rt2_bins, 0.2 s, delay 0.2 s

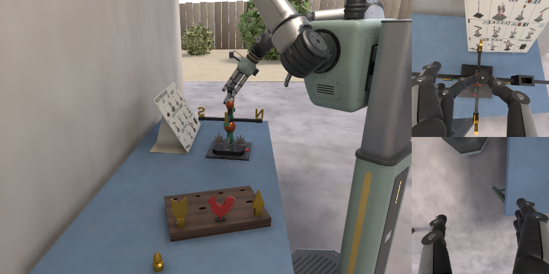R 459 -372 273, 0 0 -100, 76 65 0, 126, tips 0 -75 145, 23 74 147, 0 74 147, -23 74 147. L 524 74 313, 49 32 -81, 60 -80 5, 15, tips 0 20 144, 23 -78 145, 0 -12 144, -23 -77 145. Base. Camera -440 1050 609, 71 -60 -36, -65 -76 -2

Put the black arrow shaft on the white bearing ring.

0 128 128 128 128 128 128 0 128 128 128 128 128 128 128 128 128 128 128 128 128 128 124 128 128 128 254 128 128 128 128 128 128 128 128 128 128 128 128 128 128 128
